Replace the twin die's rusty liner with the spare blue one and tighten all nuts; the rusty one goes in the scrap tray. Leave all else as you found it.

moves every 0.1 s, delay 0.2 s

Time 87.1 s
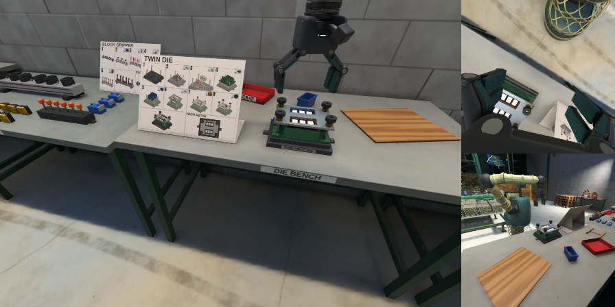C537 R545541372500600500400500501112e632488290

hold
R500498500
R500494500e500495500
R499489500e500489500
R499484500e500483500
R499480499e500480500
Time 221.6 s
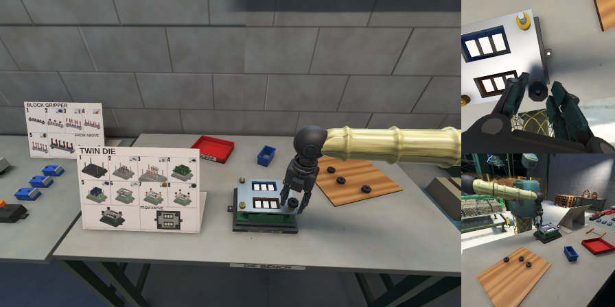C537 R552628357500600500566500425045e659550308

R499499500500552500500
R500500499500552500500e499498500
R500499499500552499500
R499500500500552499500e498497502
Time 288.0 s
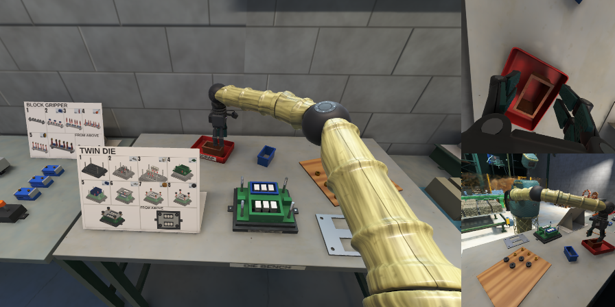C538 R495636460500600501493501400074e567562365

R558498488499466500500
R558498489499465500500e553498486
R557497488499465500500e551501485
R555498488499467500500e547501484
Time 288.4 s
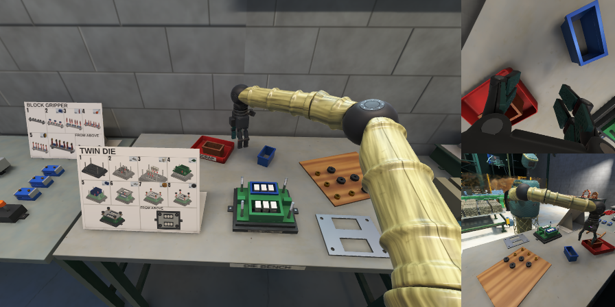C537 R520635455500600501543501410074e592560360

R551498489499469500500e542500483
R540499491500475500500e533502486
R529498494500482499500e522501490
R517499496499489499500
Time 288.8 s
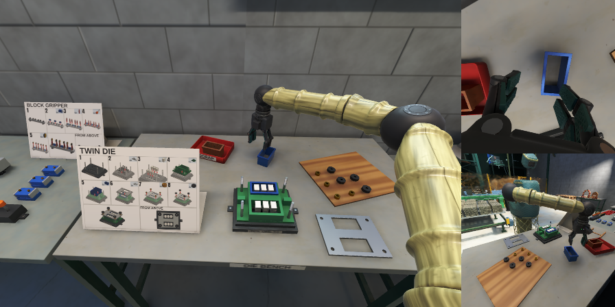C537 R542634449499600501580501440074e610560353

R509500498499494500503
R505500499500497500500
R504499499
R501499500500499500500
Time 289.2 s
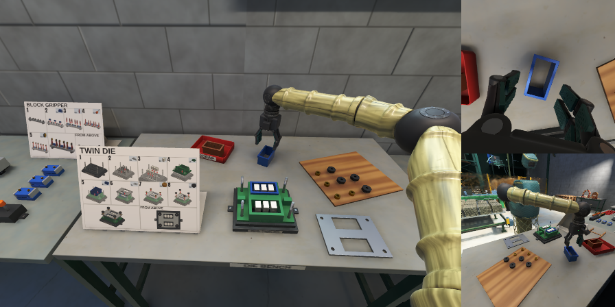C537 R547634448500600500585500448077e614560350

hold
R499500500
hold
hold
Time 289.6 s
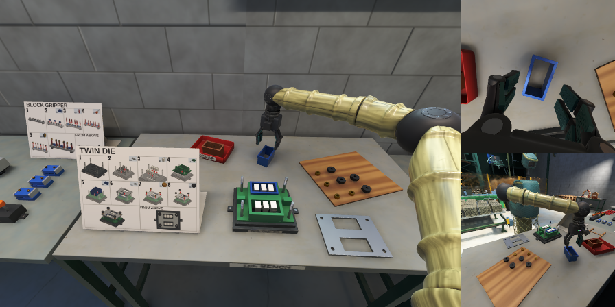C537 R547634448500600500586500448077e614560350

hold
hold
R500507500
R501515501
R501524503
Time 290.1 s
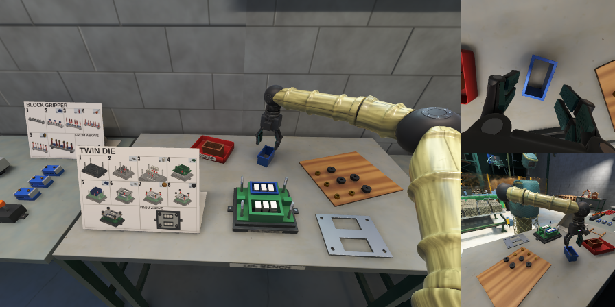C537 R547635448500600500586500448077e614560351

R501527503e497515504
R500523501e499513502
R500515500e500509501
R500506499
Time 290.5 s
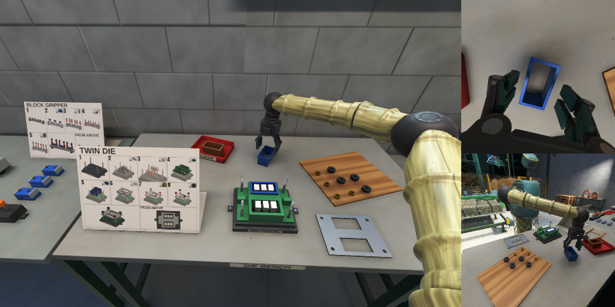C538 R548645449500600500586500448077e613566352

hold
hold
R499499500500500500468
hold
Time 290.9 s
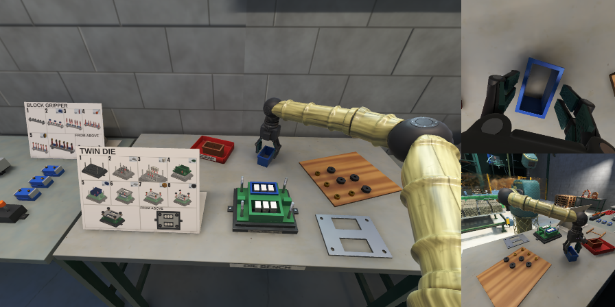C537 R548648449500600500586500448077e614567352

hold
hold
R500500500
hold
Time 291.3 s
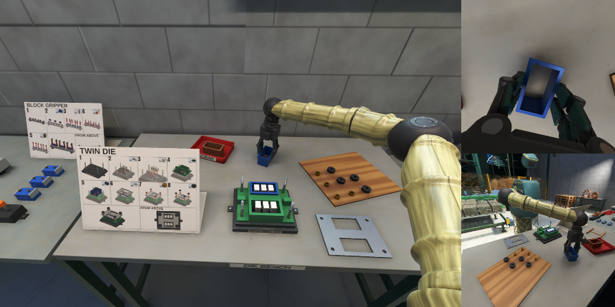C537 R548648449500600500586500448059e613567352

hold
R500493500
R500484499500501500500
R498470494500503500500
R497458486500505500500e509479493
R495456474500510500500e517479488
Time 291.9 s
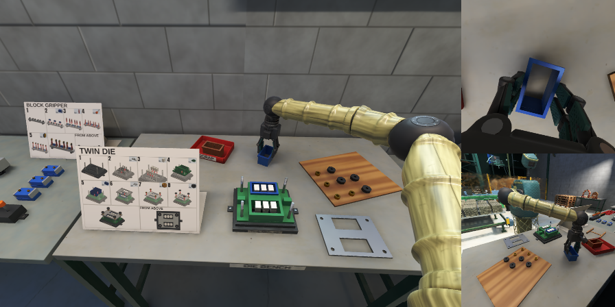C538 R547642448500600500585500447059e614563350

R493459463500515500500e522478484
R492461457500518500500e522474482
R492461454499519500500e521475481
R491461452499519500500e520477481
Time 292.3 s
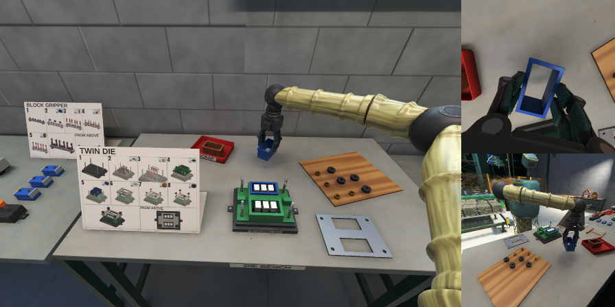C538 R545627437500600501575501433059e623553344

R491464451499519500500e519478481
R490471448499520500500e518480481
R490479445499520500500e517483481
R490488443499519500500e517488482
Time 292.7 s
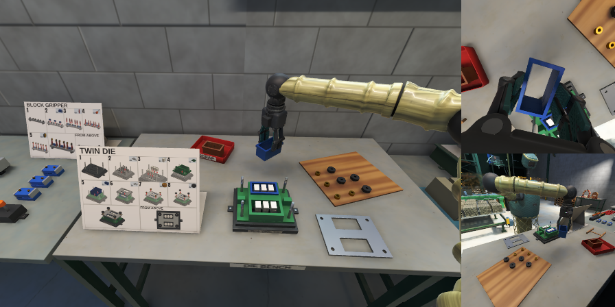C537 R541612417500600501553501415059e631544335

R489494441499519500500e516491483
R489497441499519500500e514491484
R489498441499519500500e511491486
R490498442499518500500e510492487
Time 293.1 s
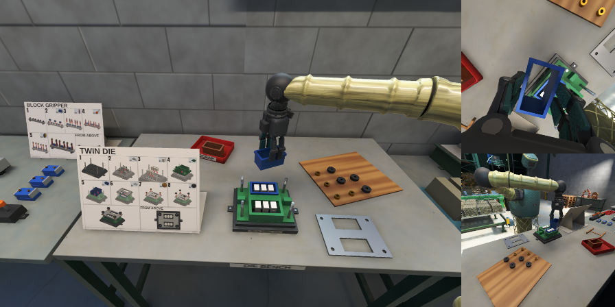C538 R536608389500600501522501403059e638539328

R490500445499517500500e508493489
R492509457499514500500
R494517471499510500500
R497523485
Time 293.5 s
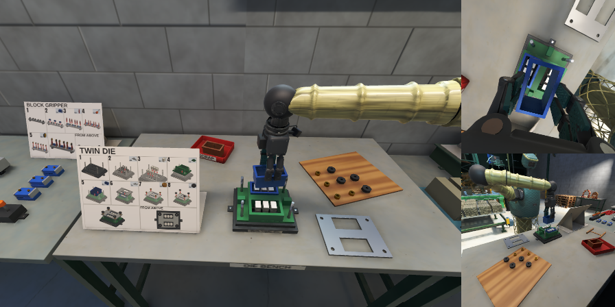C537 R532609369500600501500501400059e642536323

R498522494
R499517498e499510505
R499510499500501500500
R500505499
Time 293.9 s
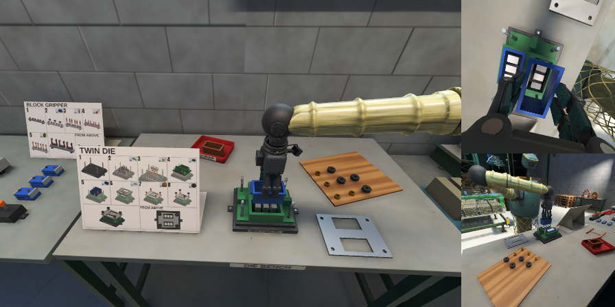C537 R531618363500600500494500400059e642539325

R500501499
hold
R499499500
hold
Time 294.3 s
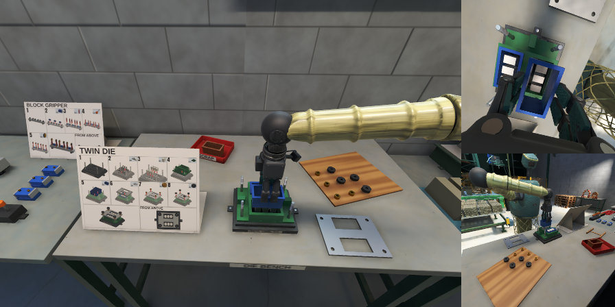C537 R531621363500600500493500400059e642541325

hold
hold
R500502499500499500500
R500507499
R500510500
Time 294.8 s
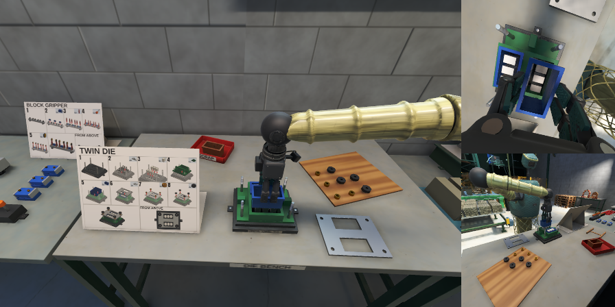C537 R531622363500600500494500400059e642541325

R500510500
R500508500
R500505499
R500503499
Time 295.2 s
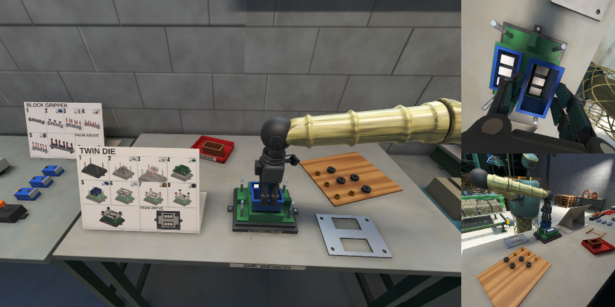C537 R531627363500600500494500400059e642543326

R499503500
R499501500
hold
hold
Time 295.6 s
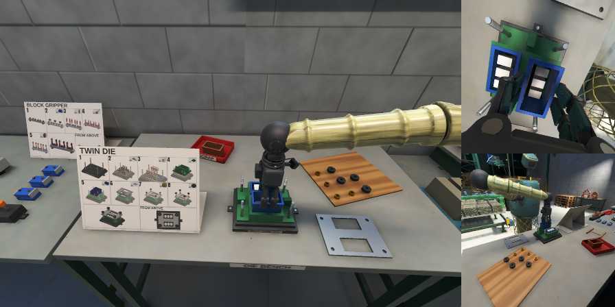C537 R531629363500600500494500400059e641543326

R500502500e501506501
R500507500
R499511500
R499512500
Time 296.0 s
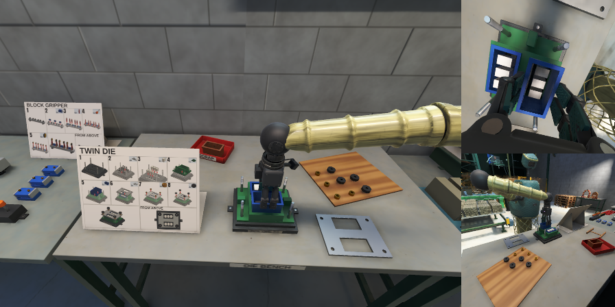C537 R531631363500600500494500400059e642545327

R499512500
R499512500
R499509500
R499506500
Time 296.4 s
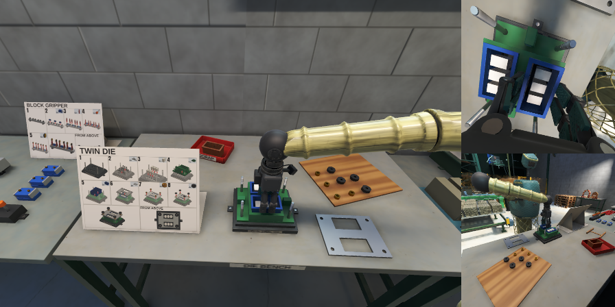C537 R531636363500600500494500400059e641547328

hold
R499502500500499500510
R499502500500499500508
hold
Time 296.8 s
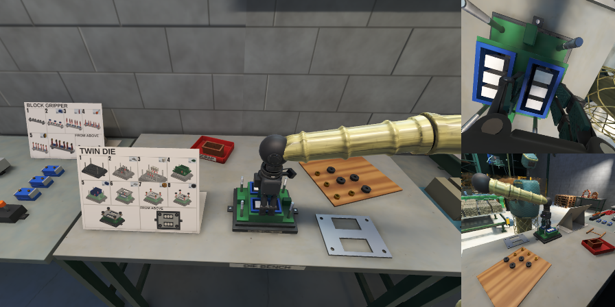C537 R531639363500600500494500400062e641548329

hold
hold
hold
R500493500e502500498
R500485500e503495496
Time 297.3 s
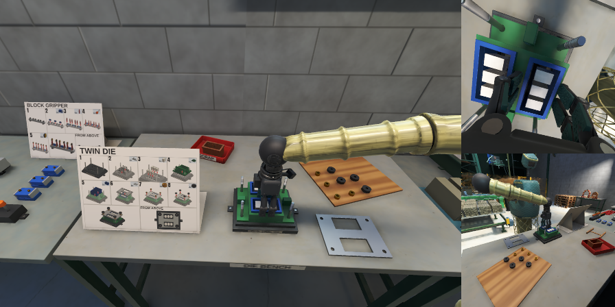C537 R531639363500600500495500400067e641548329

R500475499e503490494
R500470499e503487493
R505467499e506487489
R513469497500500500497e512489483
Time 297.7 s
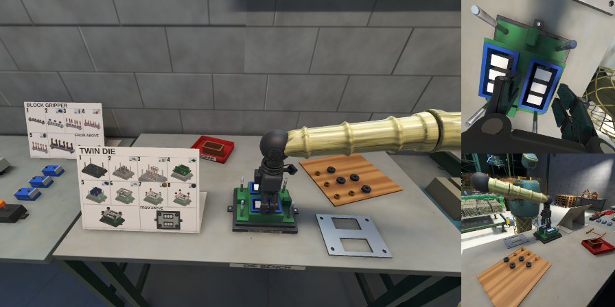C537 R531631363500600501495501400067e642544326

R527478494e523497474
R540488491499501500495e531505466
R550496489e537511458
R554500489e539516453
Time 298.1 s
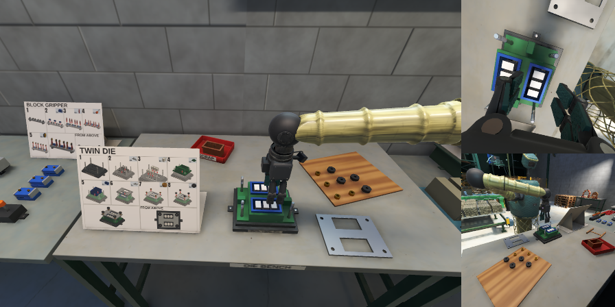C537 R542620361500600500494500400062e652543315

R555502488500500499500e539522450
R555505488500500499495
R554512489
R551520489
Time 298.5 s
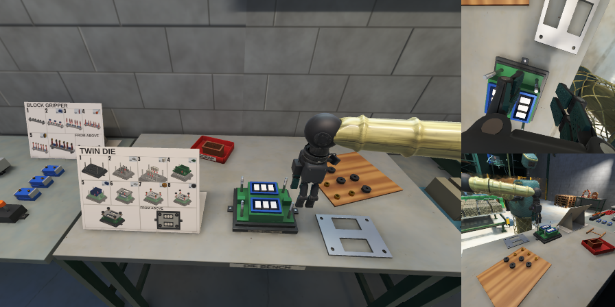C537 R566621355499600500494500400057e668551293

R549527490500500499497
R546531490500500499495
R544532490
R542531491
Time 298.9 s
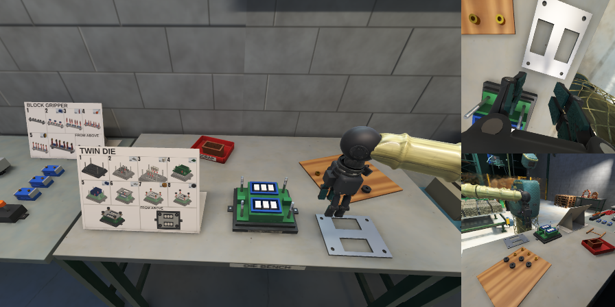C537 R587631350499600500494500400052e677563272

R534526493
R525520495
R515512497
R509507498500500499497
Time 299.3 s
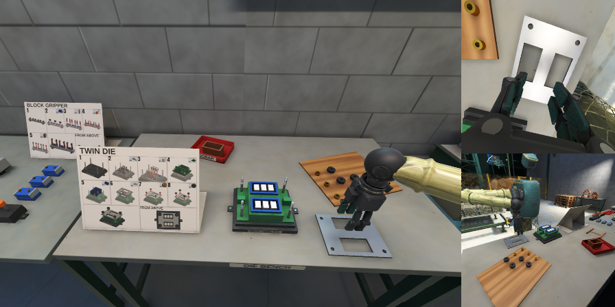C537 R602643347499600500494500400052e681571258

R504503499
R502502500
hold
hold
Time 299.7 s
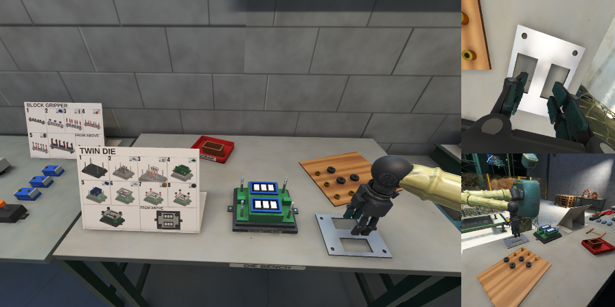C537 R604645346500600500494500400049e682573256

hold
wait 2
R500507499
R500515499500501500500
R501523499
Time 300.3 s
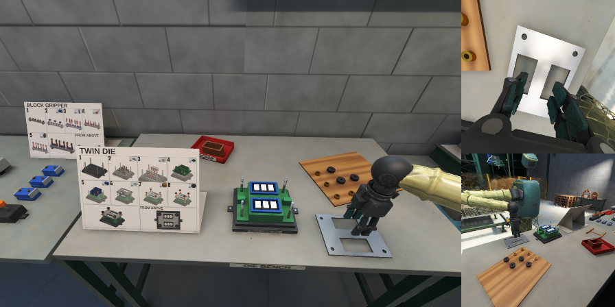C537 R605646346500600500494500400049e682573256

R501527499
R500523499
R499514499
R499506499
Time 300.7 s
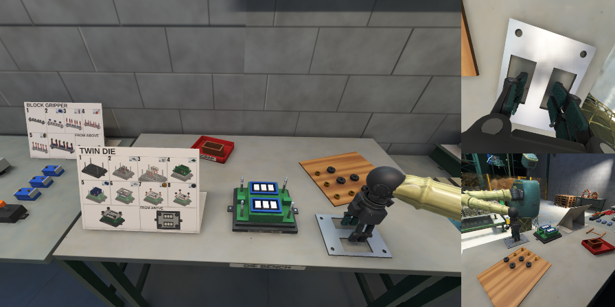C537 R605656346500600500493500400049e681573257

hold
hold
R499499500500500500466
hold
hold
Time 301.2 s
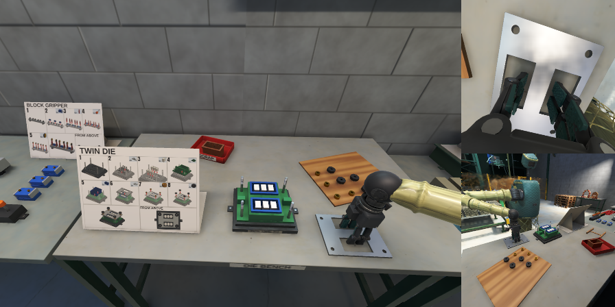C537 R605658346500600500493500400048e681574258

hold
hold
hold
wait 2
R500493500
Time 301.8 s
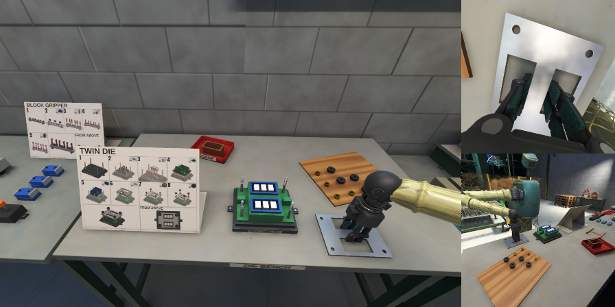C537 R605658346500600500493500400033e681574258

R500485500
R498471500
R495460500
R489449503
R482446507e498490513
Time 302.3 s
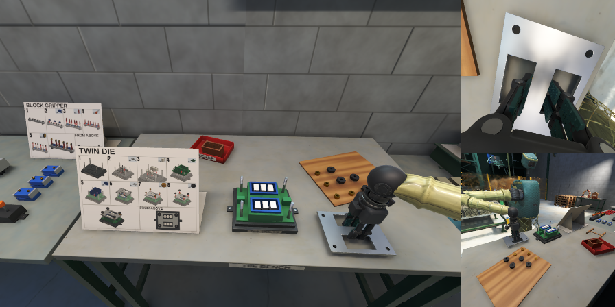C537 R604647346500600500493500400033e681573256

R476448509e495485521
R471453510e494481526
R466457512e490478534
R461464513e487473539
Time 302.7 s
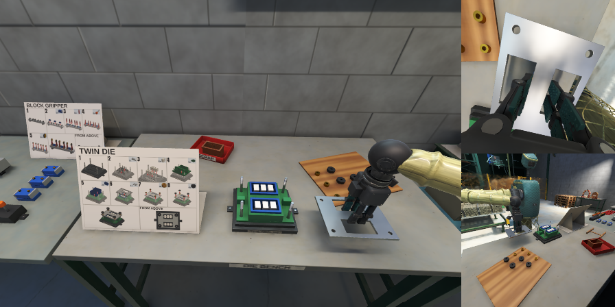C538 R594627350500600500493500400033e680567264

R456475515
R452483517
R450490517
R449494517
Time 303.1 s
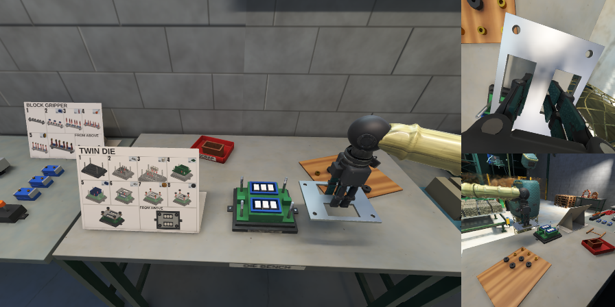C538 R578619356500600499493500400033e673555283

R450495517e470482549
R450494517
R450495517
R450495517e464487543
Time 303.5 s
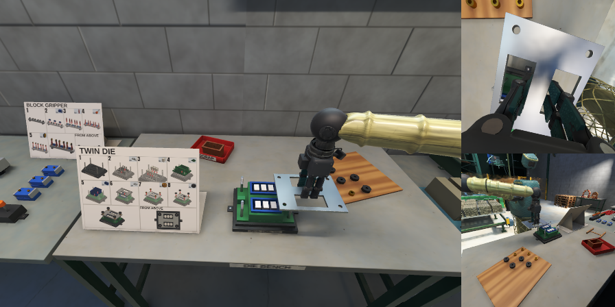C538 R555619364500600499493499400033e660547304

R451495516e463489540
R455496515
R466498511
R477500507
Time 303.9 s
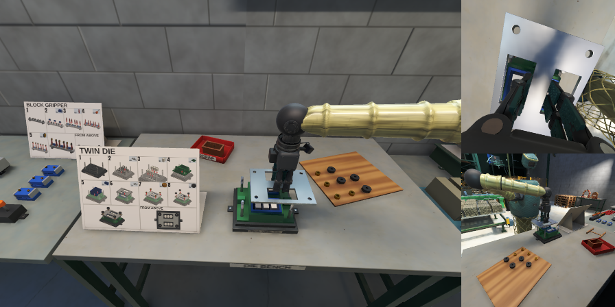C538 R537619371501600499493499400033e644541322

R489502503
R497503501
R500502500
Re501505501
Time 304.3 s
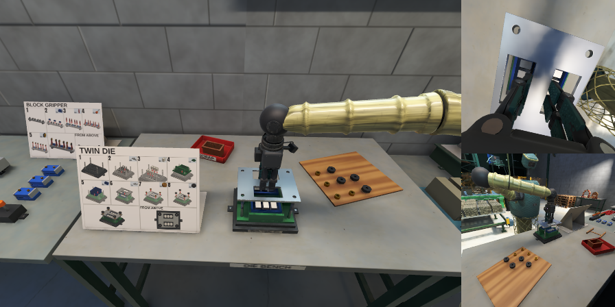C538 R531622373500600500493500400033e639540327

hold
hold
hold
hold
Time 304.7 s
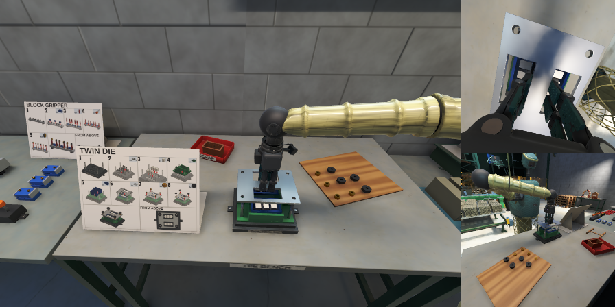C538 R531623373500600500493500400033e640542328

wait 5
R500500498
R500504498500499500500
R500505498
R500503499
R499502499
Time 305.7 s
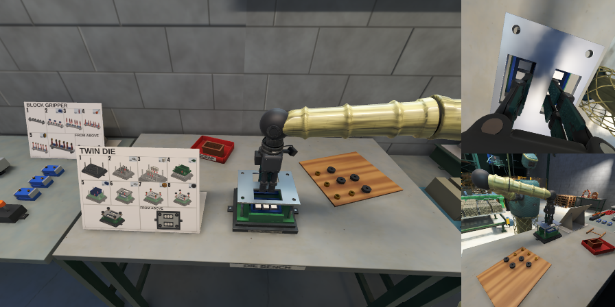C538 R532625373500600500494500400033e640543328

R499502499
hold
hold
hold
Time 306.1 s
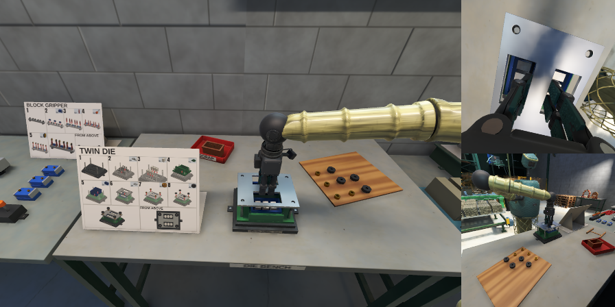C538 R532628373500600500494500400033e640544328

R499500499
R499506499
R500510499
R500510500
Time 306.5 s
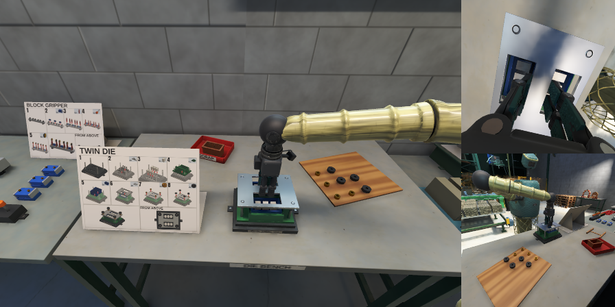C538 R532631373500600500494500400033e639545329

R499507499
R499503499e499506502
R499499499e502505500
R500501499500500500517e502500499
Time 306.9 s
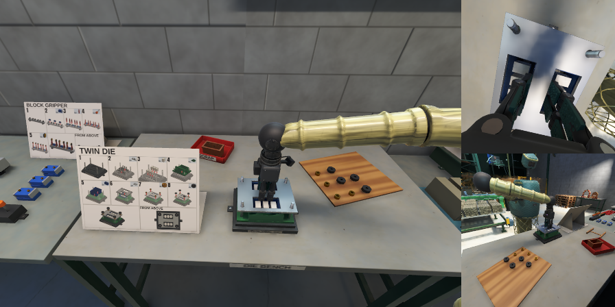C538 R532635373500600500494500400033e639547330

Re500500500
hold
hold
hold
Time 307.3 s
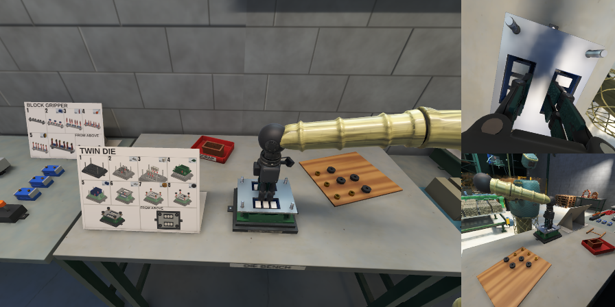C537 R532635373500600500494500400033e639548330

hold
hold
hold
hold
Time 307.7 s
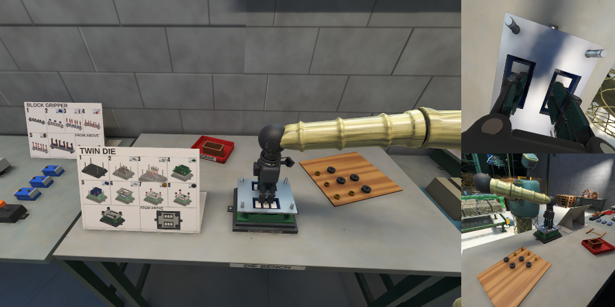C537 R532636373500600500494500400050e639548330

hold
R500493500
R500485500
R500474500
R503469500
R512470502e511490486
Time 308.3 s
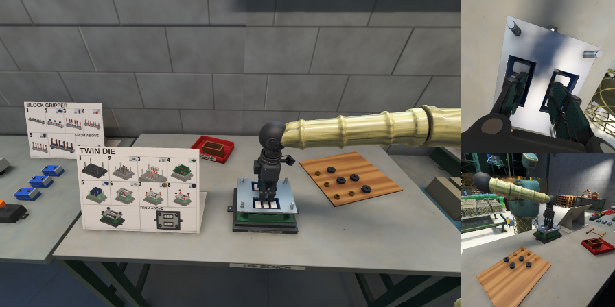C537 R532630373500600500494500400050e640544329

R523476504500500500497e519498481
R537486507500500500497e526504475
R548495510e531509470
R554500510e532512467
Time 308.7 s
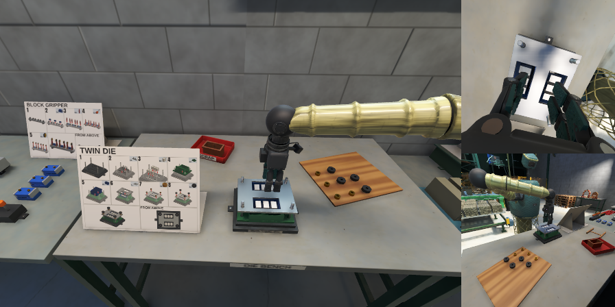C537 R539620374500600500494500400047e647543320

R555501510e531513466
R554505510e527514468
R554510510500500499497e524515470
R552516510e522517472
